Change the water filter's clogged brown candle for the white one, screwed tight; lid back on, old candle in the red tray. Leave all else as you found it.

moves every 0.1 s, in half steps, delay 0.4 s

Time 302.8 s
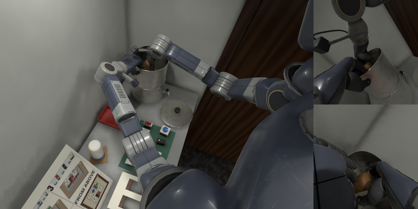C555 R508673431500600500490500600073t515503624i521591625m504591625r488591621l473591608e582642374 L494667414524589539453546425000t516461624i522446625m505445624r488435620l474423608e500643307

R499498498500504500500
hold
hold
Rt500506500i500494500m500496500r500495500l500496501
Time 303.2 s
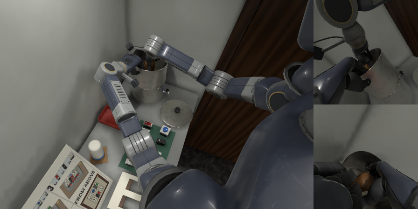C555 R508673431500600500511500599073t515503624i521591625m504591625r488591621l473591608e576641374 L494667414524589539453546425000t516461624i522446625m505445624r488435620l474423608e500643307

Rt500507500i500493500m500495500l500495501
Rt500506500i500493500m500495500r500495500
Rt500506500i500494500m500495500r500495500
Rt500505500i500494500m500495500r500495500
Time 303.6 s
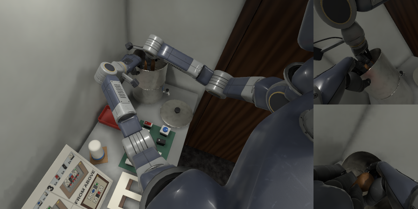C555 R508673431500600500512500599073t515503624i521591625m504591625r488591621l473591609e576640374 L494667414524589539453546425000t516461624i522446625m505445624r488435620l474423608e500643307

Rt500505500i500495500m500495500r500495500l499503498
Rt500504500i499500500m500495500r500495500l499508498
Rt500504500m500495500r500495500
Rt500504500i500501500m500495500r500495500
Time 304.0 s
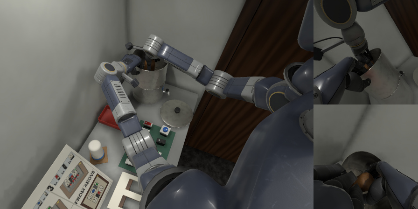C555 R508673431500600500511500599057t515511624i521582625m504584625r488584621l474583611e576640374 L494667414524589539453546425000t516461624i522446625m505445624r488435620l474423608e500643307

Rt500504500m500500499r500495500
Rt500500501i500499500m500499499r500498500
Rt501514498i500492500m500495499l500499500
Rt502528493i499484498m500490498
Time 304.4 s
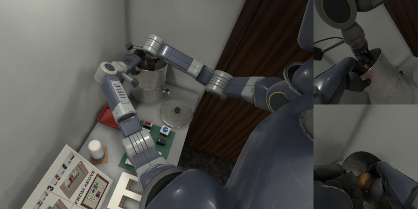C555 R508673432500600500511500599049t515516624i521582625m504579626r488578621l473590609e576640374 L494667414524589539453546425000t516461624i522446625m505445624r488435620l474423608e500643307

Rt503538487i499479496m501487497l500498501
Rt504536487i499479496l500497501 Li498510496r501502500
R500498497t504537487i499477496m501485497r500498500
Rl500499500
